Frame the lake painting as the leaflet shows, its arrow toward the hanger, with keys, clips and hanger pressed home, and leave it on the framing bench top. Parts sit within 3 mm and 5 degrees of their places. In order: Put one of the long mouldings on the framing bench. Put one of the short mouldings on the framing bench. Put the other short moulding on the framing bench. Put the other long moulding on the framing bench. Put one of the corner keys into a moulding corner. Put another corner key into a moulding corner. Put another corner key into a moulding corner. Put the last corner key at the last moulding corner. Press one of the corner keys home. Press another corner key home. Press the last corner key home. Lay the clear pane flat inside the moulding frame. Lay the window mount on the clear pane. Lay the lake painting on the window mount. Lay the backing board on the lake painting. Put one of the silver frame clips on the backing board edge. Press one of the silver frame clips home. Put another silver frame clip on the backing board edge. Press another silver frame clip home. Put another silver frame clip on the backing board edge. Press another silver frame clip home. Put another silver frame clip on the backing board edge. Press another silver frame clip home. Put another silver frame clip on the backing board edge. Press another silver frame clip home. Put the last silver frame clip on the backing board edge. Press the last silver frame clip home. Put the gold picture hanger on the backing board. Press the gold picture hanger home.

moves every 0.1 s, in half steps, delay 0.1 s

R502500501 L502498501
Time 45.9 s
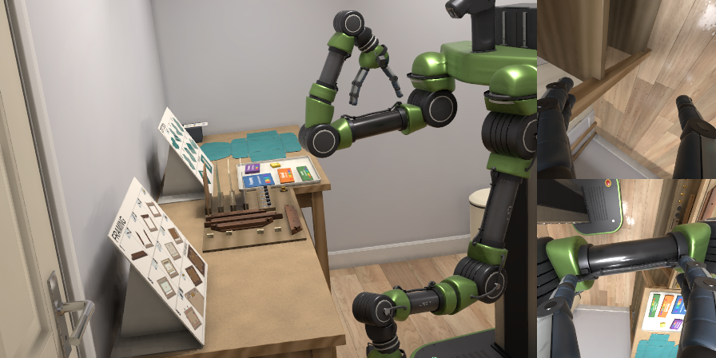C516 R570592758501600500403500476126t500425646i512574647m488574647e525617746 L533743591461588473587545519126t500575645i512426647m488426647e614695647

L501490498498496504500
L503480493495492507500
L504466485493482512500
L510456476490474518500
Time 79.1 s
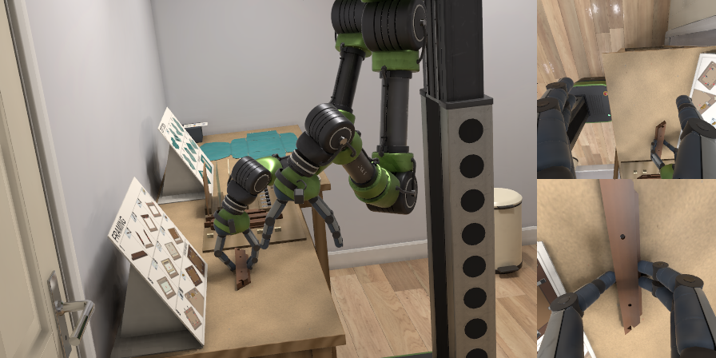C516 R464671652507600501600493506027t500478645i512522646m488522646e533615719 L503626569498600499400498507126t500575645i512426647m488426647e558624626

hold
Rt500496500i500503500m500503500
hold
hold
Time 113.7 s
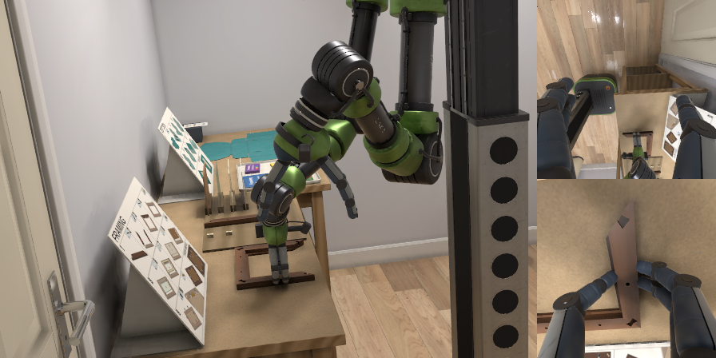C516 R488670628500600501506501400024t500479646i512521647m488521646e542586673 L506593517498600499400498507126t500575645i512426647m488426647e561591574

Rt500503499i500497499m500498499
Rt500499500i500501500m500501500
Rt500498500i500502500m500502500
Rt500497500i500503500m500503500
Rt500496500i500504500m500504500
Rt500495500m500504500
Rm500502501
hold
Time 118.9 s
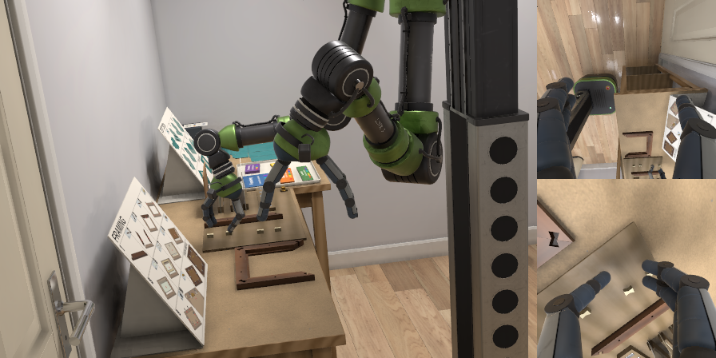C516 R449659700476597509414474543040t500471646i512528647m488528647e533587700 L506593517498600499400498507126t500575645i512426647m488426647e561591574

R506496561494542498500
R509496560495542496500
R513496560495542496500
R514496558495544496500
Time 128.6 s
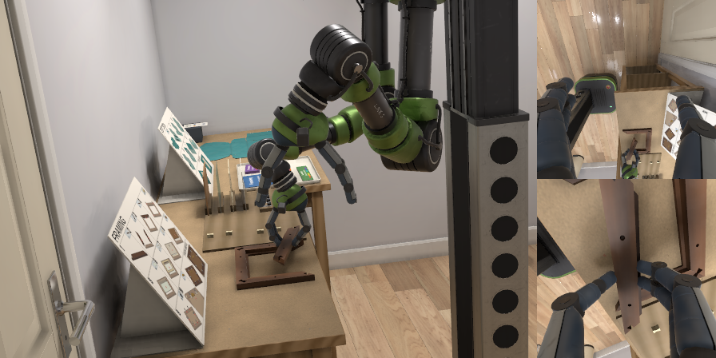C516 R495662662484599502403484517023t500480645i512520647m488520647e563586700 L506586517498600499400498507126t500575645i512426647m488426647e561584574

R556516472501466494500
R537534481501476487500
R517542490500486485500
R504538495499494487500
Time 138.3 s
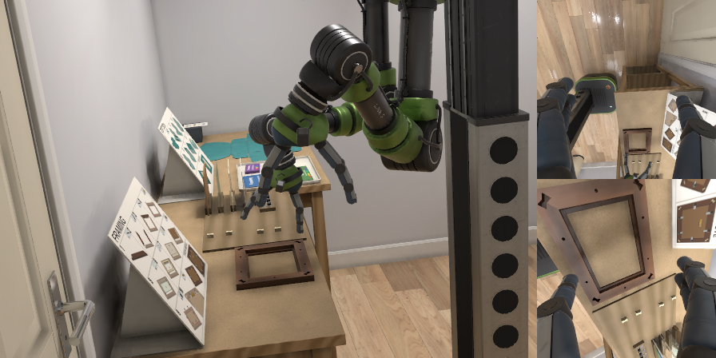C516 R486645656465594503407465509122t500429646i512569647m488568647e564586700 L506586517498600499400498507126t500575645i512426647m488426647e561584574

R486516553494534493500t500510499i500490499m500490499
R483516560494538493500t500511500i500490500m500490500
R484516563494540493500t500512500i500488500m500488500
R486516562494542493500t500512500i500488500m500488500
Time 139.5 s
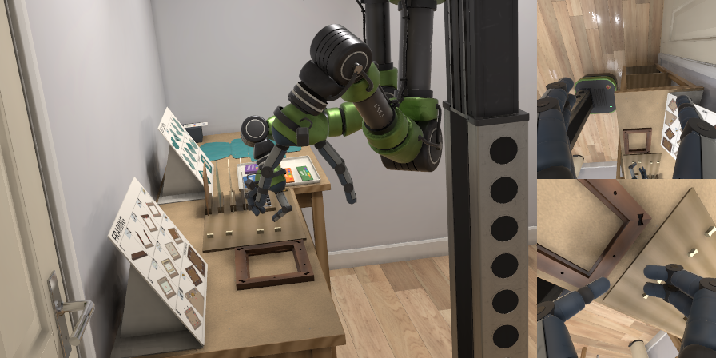C516 R482653684482598510430480568035t500474630i512526631m488525631e565586700 L506586517498600499400498507126t500575645i512426647m488426647e561584574

R506514557492540494500t500504498i500496499m500497499
R507512555492540492500t500505500i500495500m500495500
R508514553492542492500t500504500i500495500m500496500
R508512551492542492500t500503501i500496500m500496501
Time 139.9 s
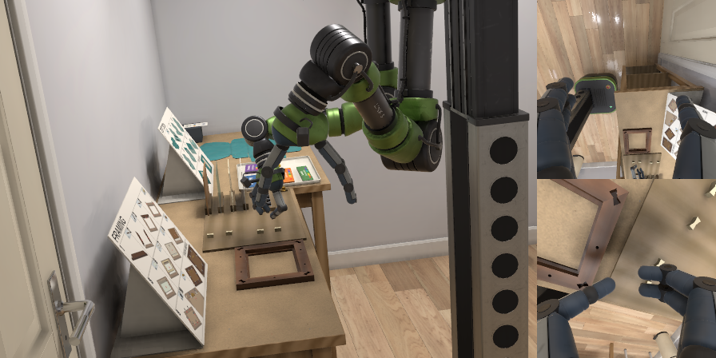C516 R483655694488599509449487585022t500480629i512519631m488519630e566586700 L506586517498600499400498507126t500575645i512426647m488426647e561584574

R511512550492540494500t500503499i500498499m500498499
R514512549492540494500t500501500i500498500m500498500
R514512548490540493500t500503499i500498499m500498499
R514510548491540492500t500499501i500500501m500501501
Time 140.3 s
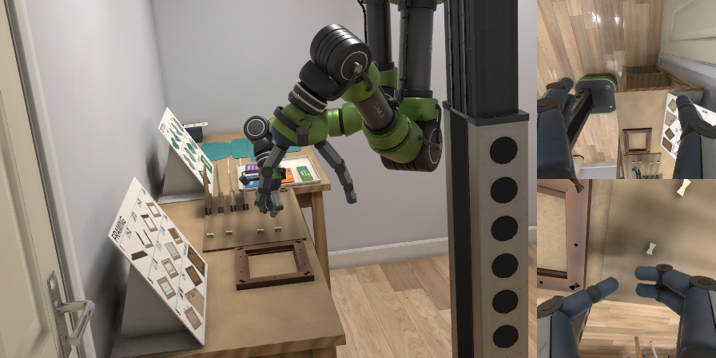C516 R484657702493600506467492594018t500482629i512517630m488517630e566586700 L506586517498600499400498507126t500575645i512426647m488426647e561584574

R515510546491540492500t500500501i500500501m500500501
R515516541492536494500t500499501
R514524534493532495500
R509530524
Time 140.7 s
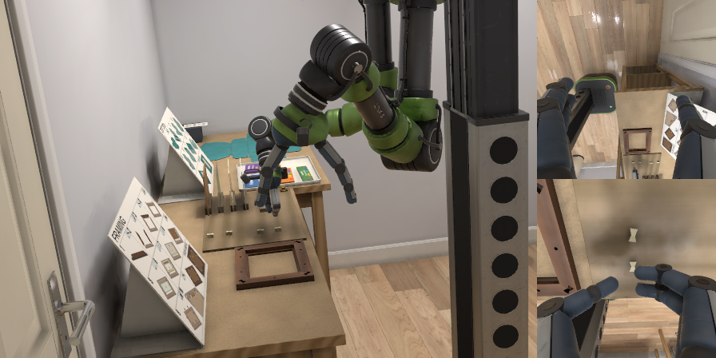C516 R487660709498600501488499599018t500482630i512517631m488517631e566586700 L506586517498600499400498507126t500575645i512426647m488426647e561584574

R505530513498510499500
R502522505500504500500
hold
hold
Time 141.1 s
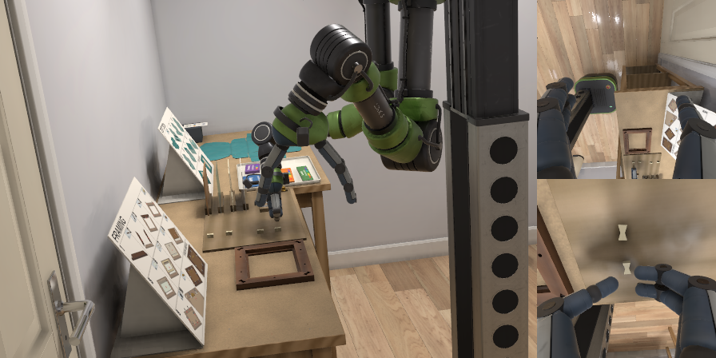C516 R488664711500600500495500600018t500482630i512517631m488517631e566586700 L506586517498600499400498507126t500575645i512426647m488426647e561584574

R502500501
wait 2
R502500501
R502504501
R501508503502500501500
R501512503504500502500
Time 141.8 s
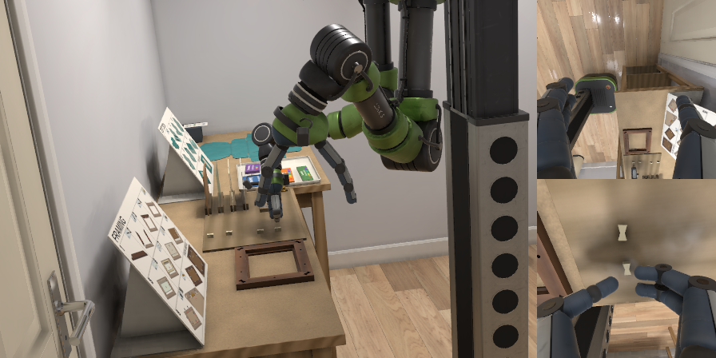C516 R488665711499600500495500600018t500482630i512517631m488517631e565586700 L506586517498600499400498507126t500575645i512426647m488426647e561584574

R501512503506500501500
R502514501
R502514501506500501500
R501514503
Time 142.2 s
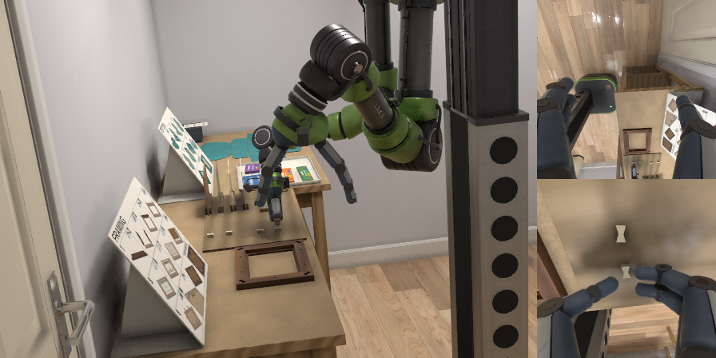C516 R488667711499600503495497600018t500482630i512517631m488517631e565586700 L506586517498600499400498507126t500575645i512426647m488426647e561584574

R501514503504498500500
R501514503
R502514501504500502500
R502514501502500501500
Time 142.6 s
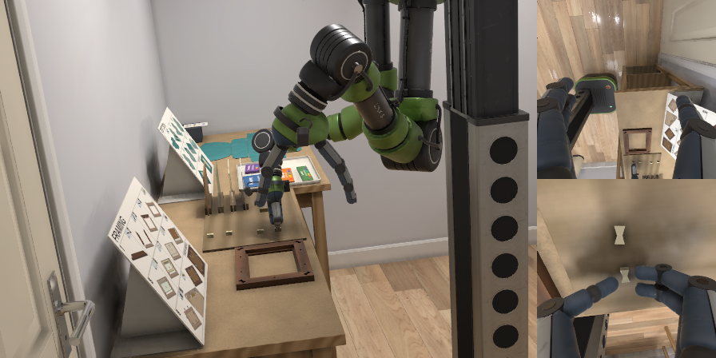C516 R488670711499600505495494600018t500482630i512517631m488517631e565586700 L506586517498600499400498507126t500575645i512426647m488426647e561584574

R504514502
R502512501
R502510501
hold
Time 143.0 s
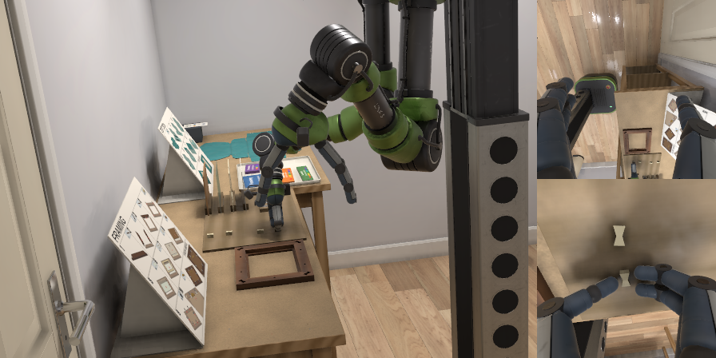C516 R488672711499600506495494600018t500482630i512517631m488517631e565586700 L506586517498600499400498507126t500575645i512426647m488426647e561584574

R502504501
hold
hold
hold
Rt500505500i500495500m500495500
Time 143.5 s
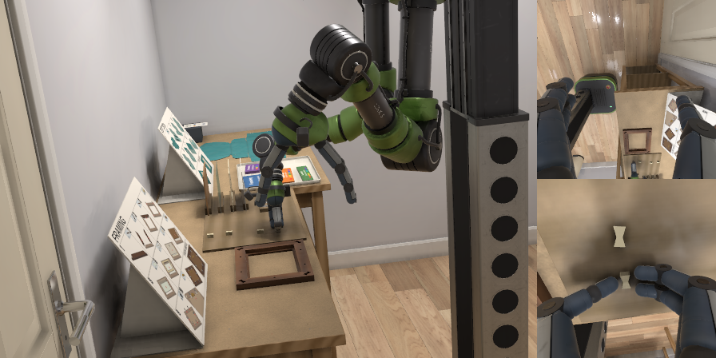C516 R488673711499600506495494600018t500482630i512517631m488517631e564586700 L506586517498600499400498507126t500575645i512426647m488426647e561584574

hold
Rt500505500i500494500m500495500
Rt500505500i500494500m500494500
Rt500505500i500494500m500495500
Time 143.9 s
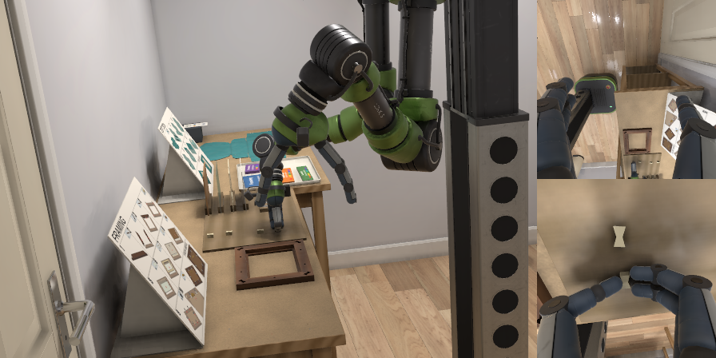C516 R488673711499600506495494600008t500487630i512512631m488512631e564586700 L506586517498600499400498507126t500575645i512426647m488426647e561584574

Rt500501499i500499499m500499499
Rt500502498i500498498m500499498
Rt500503497m500498498
hold
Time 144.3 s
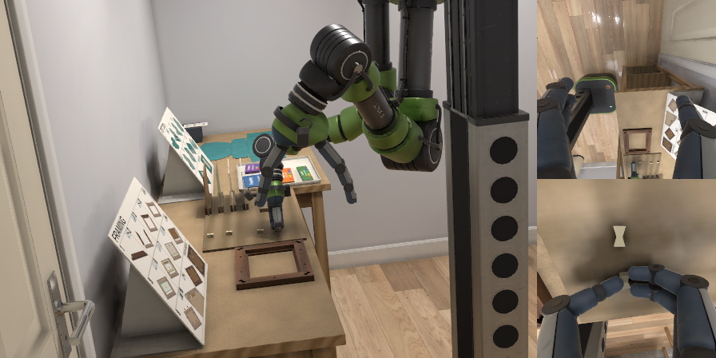C516 R488673711499600506495494600005t500488630i512510631m488511631e564586700 L506586517498600499400498507126t500575645i512426647m488426647e561584574

hold
Rt500503499
hold
hold
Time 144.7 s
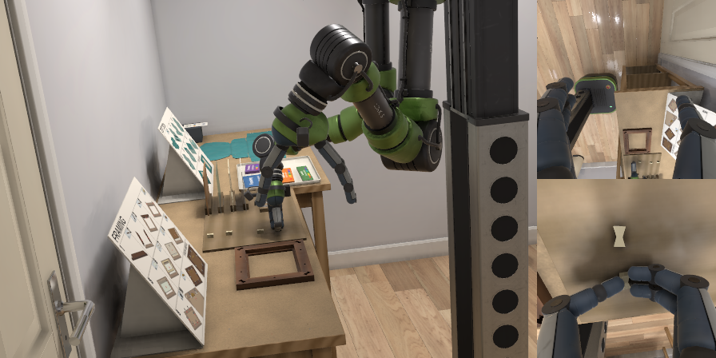C516 R488673711499600506495494600005t500489629i512510631m488511631e564586700 L506586517498600499400498507126t500575645i512426647m488426647e561584574

hold
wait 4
R501478498
R498462495500496500500
R482458475499484502500
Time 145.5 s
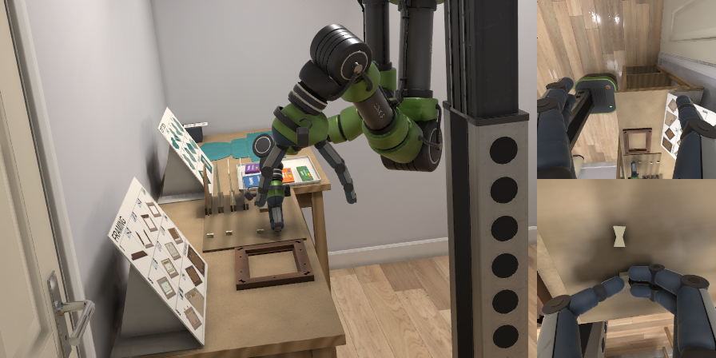C516 R488672711499600506495494600004t500489629i512510631m488511631e564586700 L506586517498600499400498507126t500575645i512426647m488426647e561584574

R466470457500470504500
R453484443498462504500
R449492437498458504500
R448496434498456504500
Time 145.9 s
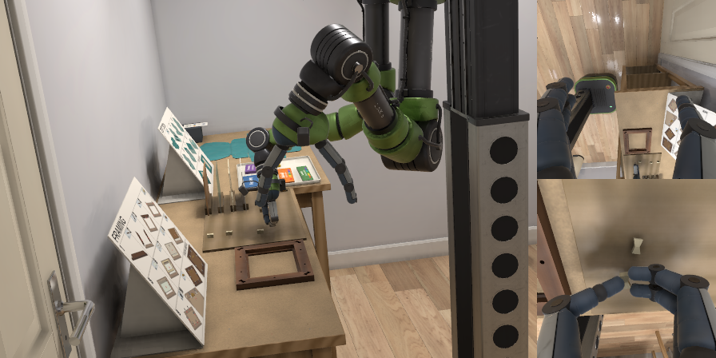C516 R483667706497600506482494598004t500489629i512510631m488511631e562586701 L506586517498600499400498507126t500575645i512426647m488426647e561584574

R448498434498456504500
R448500434498456504500
R448498434498456504500
R448498434498456504500
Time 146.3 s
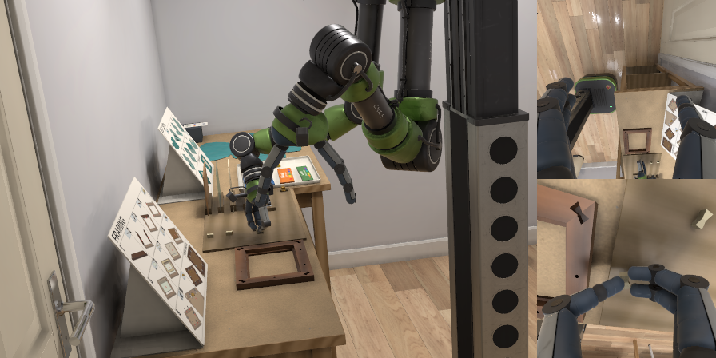C516 R473666693494600504456493589004t500489629i512510631m488511631e550585701 L506586517498600499400498507126t500575645i512426647m488426647e561584574

R449496437498456504500
R454498441497460503500
R460502450497466503500
R474510465497476501500
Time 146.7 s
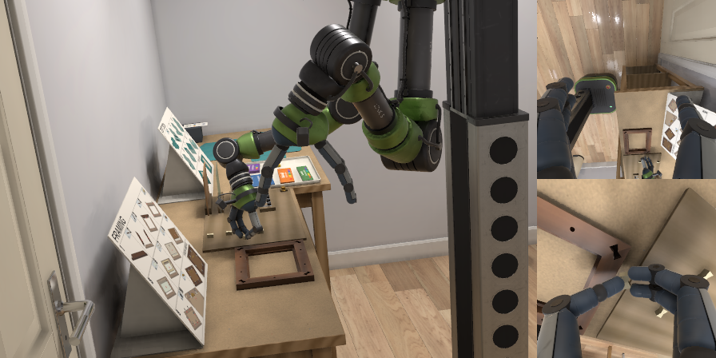C516 R464666683491600502436493576004t500489629i512510631m488511631e539583699 L506586517498600499400498507126t500575645i512426647m488426647e561584574

R486518481499486502500
R497516492
hold
hold
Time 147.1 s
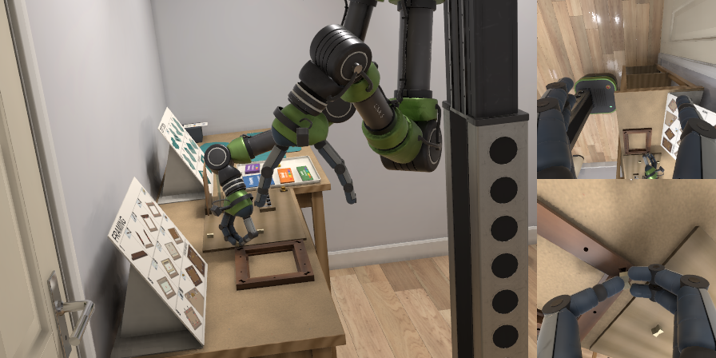C516 R461669679490600500429493570004t500489629i512510631m488511631e535582698 L506586517498600499400498507126t500575645i512426647m488426647e561584574

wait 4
R502500501
R502502501
R502504501500498500500
R502504501
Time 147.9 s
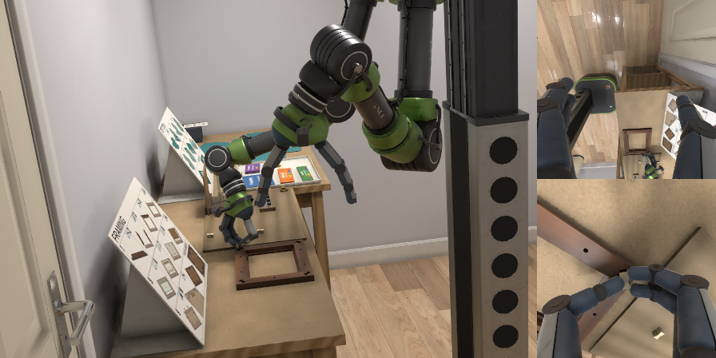C516 R461669679490600500429493570004t500489629i512510631m488511631e535582698 L506586517498600499400498507126t500575645i512426647m488426647e561584574

R502504501
R502504501503498499500
hold
hold
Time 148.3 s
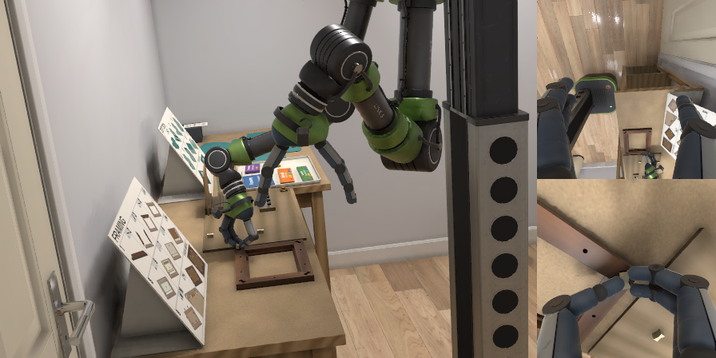C516 R461670679490600501429493570004t500489629i512510631m488511631e535581698 L506586517498600499400498507126t500575645i512426647m488426647e561584574

R504500502500500500500
hold
hold
hold
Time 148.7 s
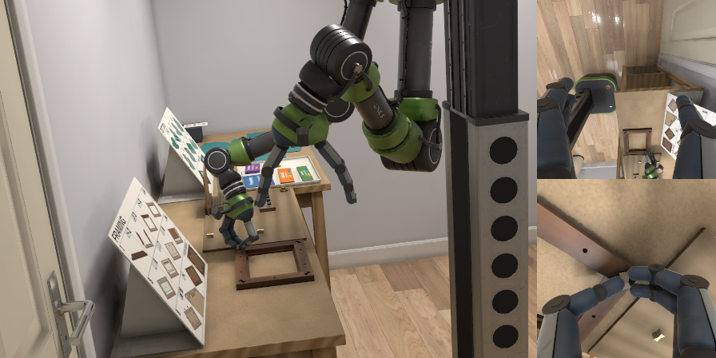C516 R462670679491600501428492569004t500489629i512510631m488511631e534581697 L506586517498600499400498507126t500575645i512426647m488426647e561584574

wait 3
R502500501
R502502501
R502504501
hold
R502502501t500502499i500497498
R501504503
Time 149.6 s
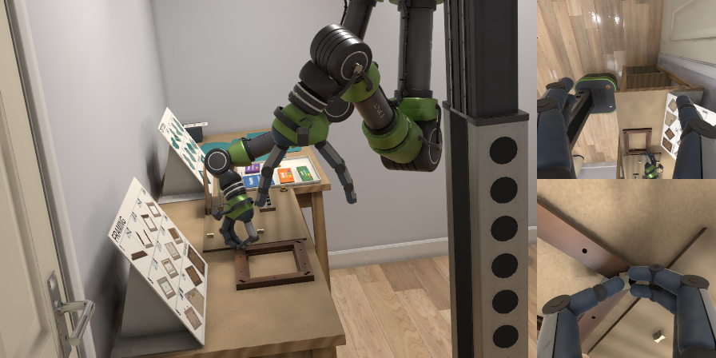C516 R462671679491600501428492569004t500489629i512510631m488511631e534581697 L506586517498600499400498507126t500575645i512426647m488426647e561584574

hold
R502498501
R502498501
hold
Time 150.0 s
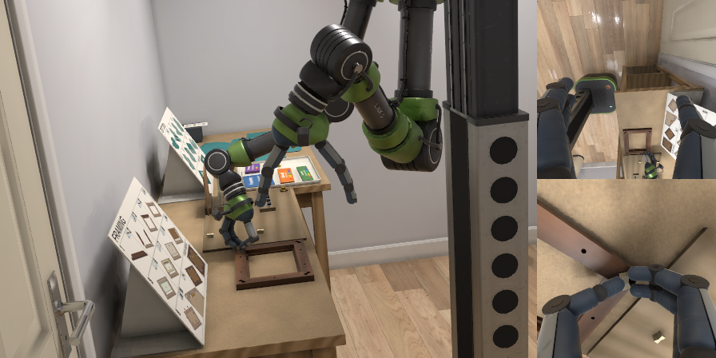C516 R461671679491600501428492569004t500489629i512510630m488511631e534581697 L506586517498600499400498507126t500575645i512426647m488426647e561584574

hold
hold
hold
hold
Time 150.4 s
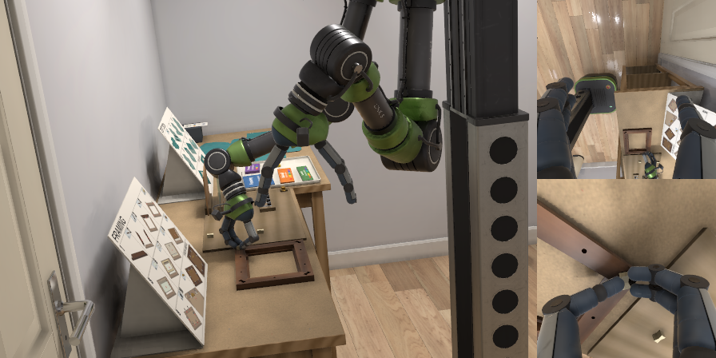C516 R461671679491600501428492569004t500489629i512510630m488511631e534581697 L506586517498600499400498507126t500575645i512426647m488426647e561584574

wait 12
R501500503
hold
hold
R499500502
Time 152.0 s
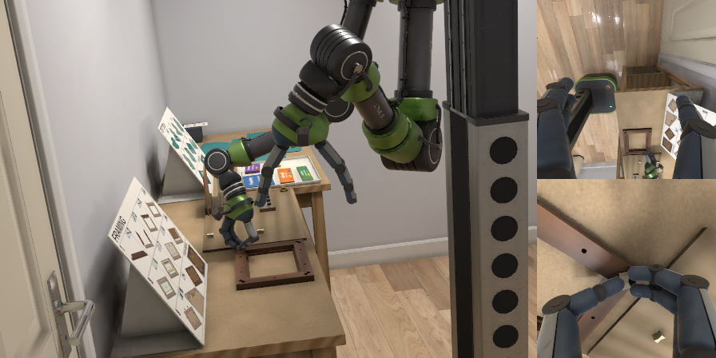C516 R461671679491600501428492569004t500489629i512510630m488511631e534581697 L506586517498600499400498507126t500575645i512426647m488426647e561584574

hold
hold
R500500500
hold
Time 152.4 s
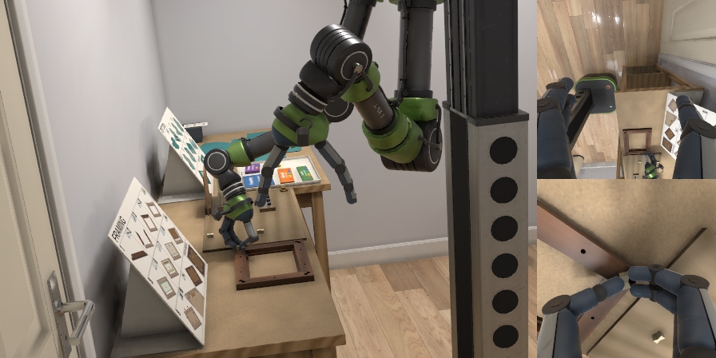C516 R461671679491600501428492569004t500489629i512510630m488511631e534581697 L506586517498600499400498507126t500575645i512426647m488426647e561584574

R503500499
hold
hold
R503500503
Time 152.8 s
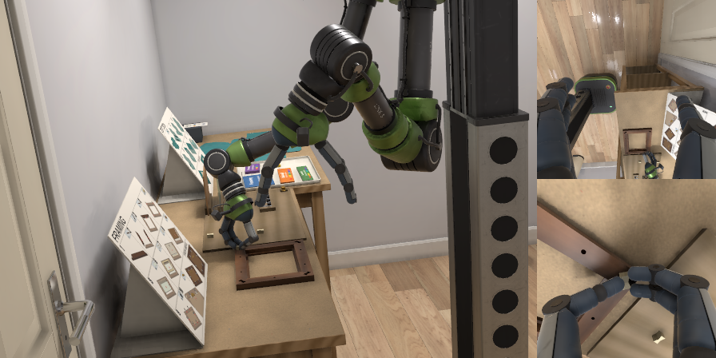C516 R461671679491600501428492569004t500489629i512510630m488511631e534581697 L506586517498600499400498507126t500575645i512426647m488426647e561584574

hold
hold
hold
R502500501i500498499
Rt500501500i500499500m500499500
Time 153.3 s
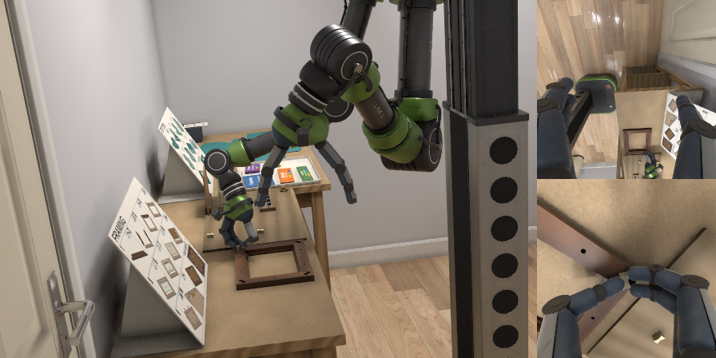C516 R461671679491600501428492569004t500489629i512510630m488511631e534581697 L506586517498600499400498507126t500575645i512426647m488426647e561584574

Rt500499500i500501500m500501500
Rt500497500i500502500m500503500
Rt500496500i500503499m500503499
hold
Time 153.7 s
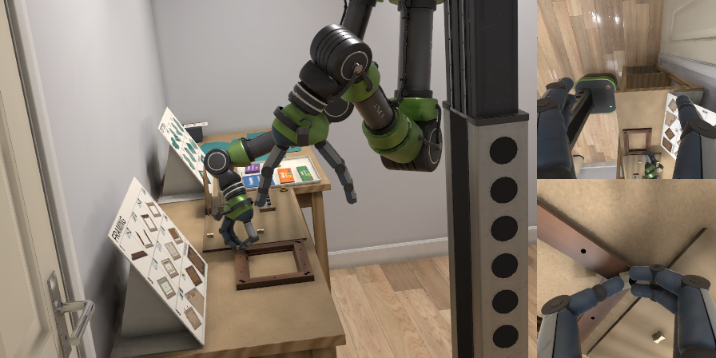C516 R461671679491600501428492569006t500488629i512512631m488512631e534581697 L506586517498600499400498507126t500575645i512426647m488426647e561584574

Ri500502500m500501500
hold
Rt500498501
hold
Rt500498501
R502496501
R502492501
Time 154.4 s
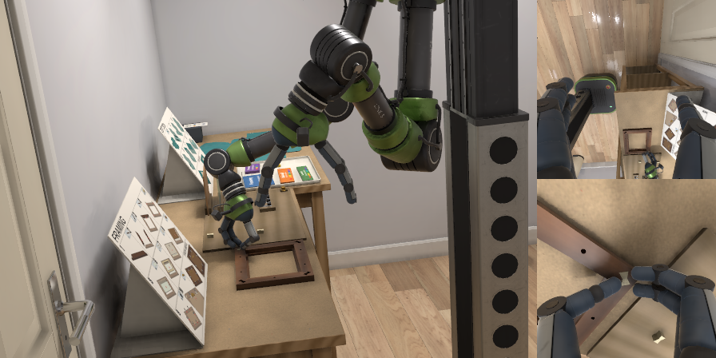C516 R461671679491600501428492569012t500485629i512514630m488514631e534581697 L506586517498600499400498507126t500575645i512426647m488426647e561584574

R502488501
R502484501
R501484503
R501486503
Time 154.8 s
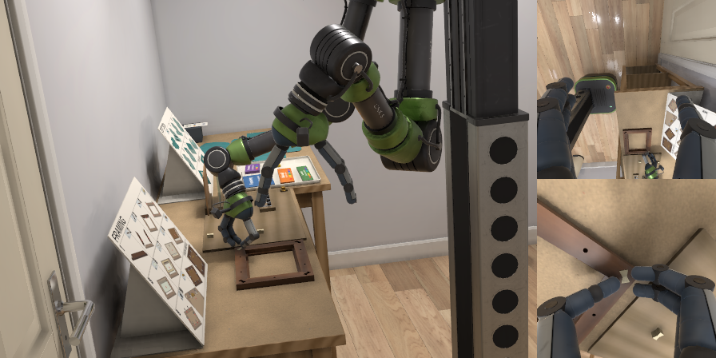C516 R461669679491600501428492569013t500484629i512514630m488514631e534581697 L506586517498600499400498507126t500575645i512426647m488426647e561584574

hold
R502494501
hold
hold
R503498503i500501500m500501500
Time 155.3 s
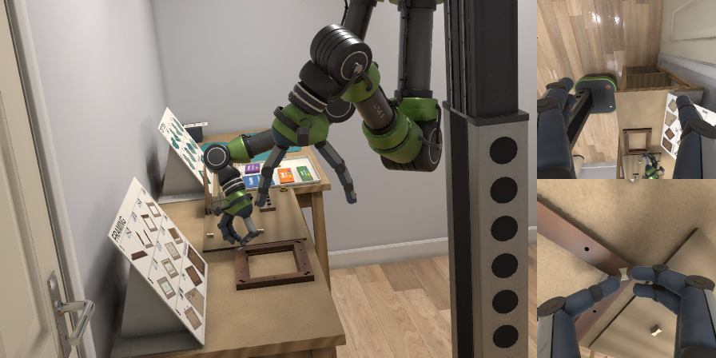C516 R461668679491600501428492569013t500484629i512514630m488514631e535582698 L506586517498600499400498507126t500575645i512426647m488426647e561584574

R507490514500504500500t500498500i500503500m500503500
R511484524500510500500
R516480538500522500500
R520482544501532498500
R523488547499538497500
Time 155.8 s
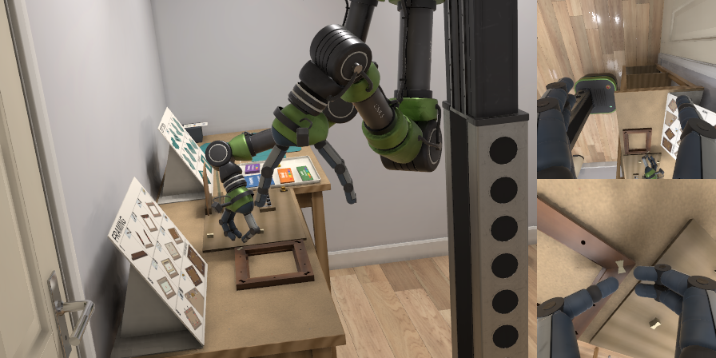C516 R462666682491600502432492573017t500482629i512517630m488517631e538583699 L506586517498600499400498507126t500575645i512426647m488426647e561584574

R521490546499542497500
R521494546501542498500
R521496546501542498500
R522500549502542496500
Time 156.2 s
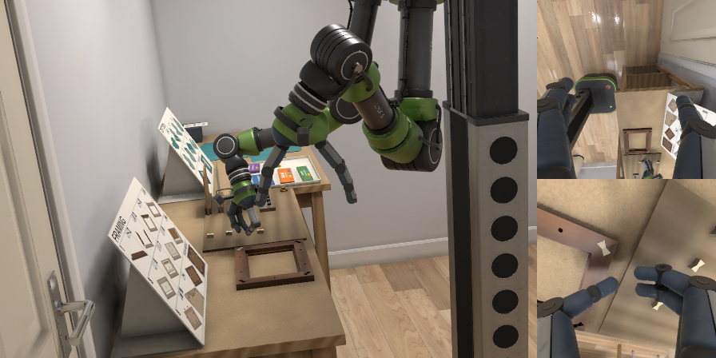C516 R467664691493600504452493588018t500482629i512517631m488517631e546584701 L506586517498600499400498507126t500575645i512426647m488426647e561584574

R522502549502542496500
R522504549501542498500
R524508550501540498500
R524512550501540498500
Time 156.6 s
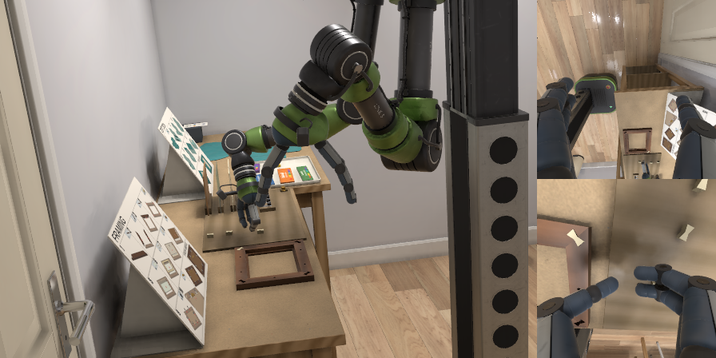C516 R470664697496600505472494596018t500482629i512517631m488517631e550585702 L506586517498600499400498507126t500575645i512426647m488426647e561584574

R522512549501540498500
R521512546501538498500
R519510541501534498500
R516508533501526498500
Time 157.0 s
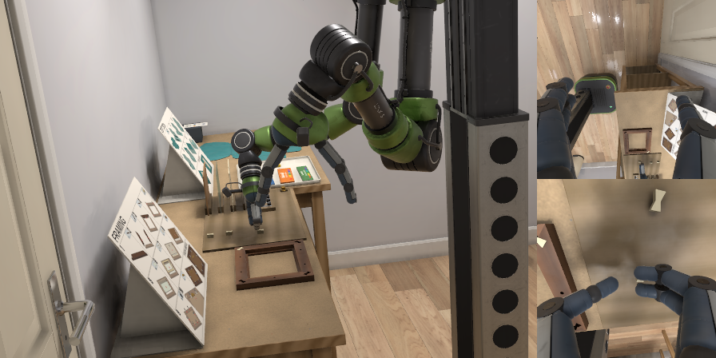C516 R473666705498600506494494600018t500482629i512517631m488517631e554586702 L506586517498600499400498507126t500575645i512426647m488426647e561584574

R512506523501518498500
R507502514
hold
hold
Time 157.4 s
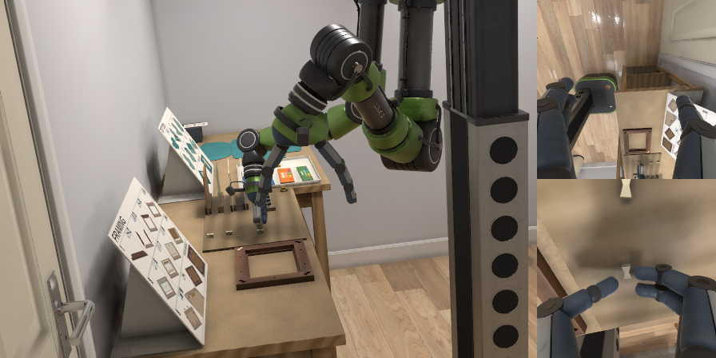C516 R476668710500600506506494600018t500482629i512517631m488517631e556586702 L506586517498600499400498507126t500575645i512426647m488426647e561584574

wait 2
R502500501
R502502501
R502506501
R499510502
R499512502
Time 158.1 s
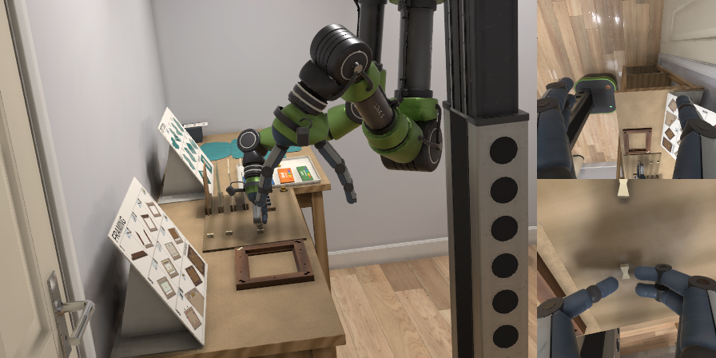C516 R476668710500600506507494600018t500482629i512517631m488517631e556586702 L506586517498600499400498507126t500575645i512426647m488426647e561584574

R501512503
R502512501500502500500
R502514501
R502512501
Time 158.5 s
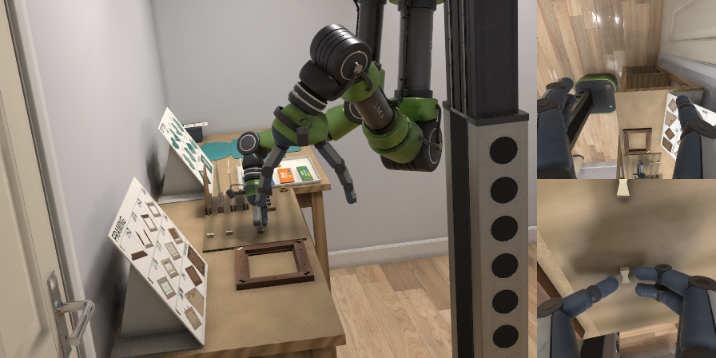C516 R476670710500600506507494600018t500482629i512517631m488517631e555586703 L506586517498600499400498507126t500575645i512426647m488426647e561584574

R502512501
R502508501
R502506501
hold
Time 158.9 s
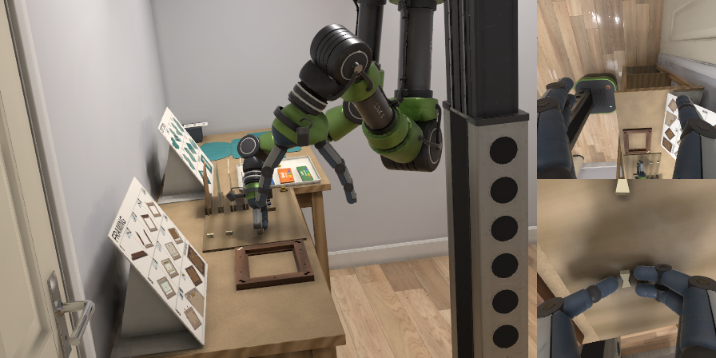C516 R476672710501600507507493600018t500482629i512517631m488517631e555586703 L506586517498600499400498507126t500575645i512426647m488426647e561584574

R502502501
hold
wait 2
Rt500505500i500495500m500495500
hold
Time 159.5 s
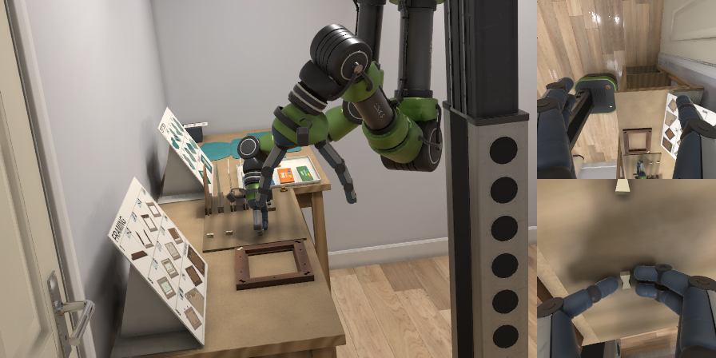C516 R476673710500600507507493600018t500482629i512517631m488517631e554586703 L506586517498600499400498507126t500575645i512426647m488426647e561584574

Rt500505500i500495500m500495500
Rt500505500i500495500m500495500
Rt500505500i500495500m500495500
Rt500500499i500498500m500498500
